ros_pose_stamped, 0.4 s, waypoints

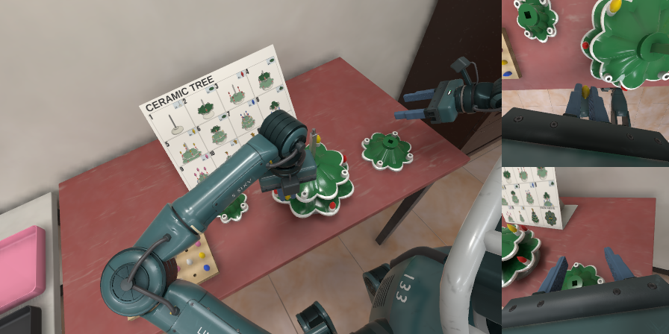R 470 -311 949, 74 42 -53, 49 -87 0, 65. L 384 104 977, 0 1 -100, -26 -97 -1, 14. Base. Camera 128 231 1518, 56 -13 -82, -43 -89 -15
right_pose: {position: {x: 0.4696, y: -0.3114, z: 0.9491}, orientation: {x: -0.846, y: -0.221, z: -0.470, w: 0.125}}
right_gripper: {position: 0.0647}
left_pose: {position: {x: 0.3842, y: 0.1044, z: 0.9767}, orientation: {x: -0.991, y: 0.131, z: -0.001, w: 0.003}}
left_gripper: {position: 0.0138}
base: {forward: 0.0000, left: 0.0000, turn_left: 0.000}

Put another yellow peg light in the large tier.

right_pose: {position: {x: 0.4696, y: -0.3124, z: 0.9493}, orientation: {x: -0.846, y: -0.221, z: -0.470, w: 0.126}}
left_pose: {position: {x: 0.3879, y: 0.0625, z: 0.9665}, orientation: {x: -0.992, y: 0.128, z: -0.003, w: 0.002}}
left_gripper: {position: 0.0095}
base: {forward: -0.0007, left: -0.0001, turn_left: 0.000}
